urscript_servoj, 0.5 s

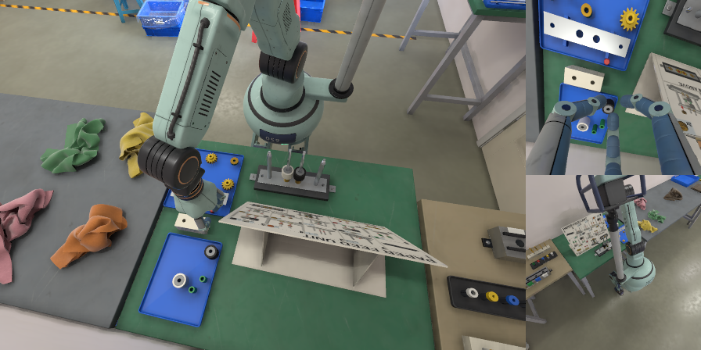R joints 16 15 100 4 55 -93, 446 -122 898, -1 1 -100, 25 97 1, 24, tips 0 -20 147, 17 10 147, -17 9 146. Torso joints 155. Base. Camera 626 71 1484, -47 -11 -88, -18 98 -3
servoj([0.2706, 0.2674, 1.7370, 0.0701, 0.9616, -1.6245])
rq_move(213)
set_thumb([0.000, -0.020, 0.147])
set_index([0.017, 0.010, 0.147])
set_middle([-0.017, 0.009, 0.146])
set_torso([0.155])
set_base([0.000, 0.000, 0.0000])

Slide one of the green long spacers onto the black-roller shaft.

servoj([0.2210, 0.5839, 1.3215, 0.0519, 1.0406, -1.6726])
rq_move(212)
set_middle([-0.017, 0.010, 0.146])
set_base([0.000, 0.000, 0.0001])
